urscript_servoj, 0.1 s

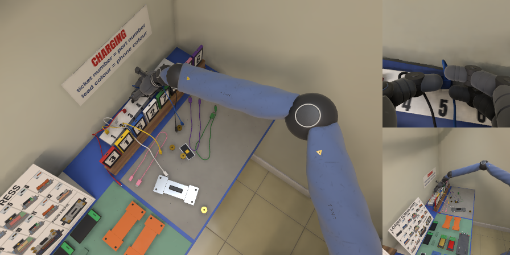R joints 9 104 -44 64 -24 16 -151, 547 -1211 882, 51 -35 -79, -63 -78 -6, 5, tips 0 -17 159, 15 7 160, -15 15 160. Torso joints 596. Base. Camera 427 -610 1880, -8 -35 -94, -98 19 1
servoj([0.1501, 1.8147, -0.7607, 1.1239, -0.4208, 0.2735, -2.6297])
rq_move(247)
set_thumb([0.000, -0.017, 0.159])
set_index([0.015, 0.007, 0.160])
set_middle([-0.015, 0.015, 0.160])
set_torso([0.596])
set_base([0.000, 0.000, 0.0000])

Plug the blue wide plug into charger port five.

servoj([0.1507, 1.8136, -0.7634, 1.1243, -0.4193, 0.2739, -2.6301])
rq_move(255)
set_thumb([0.000, -0.012, 0.156])
set_index([0.015, 0.003, 0.158])
set_middle([-0.015, 0.012, 0.158])
set_base([0.000, 0.000, 0.0002])
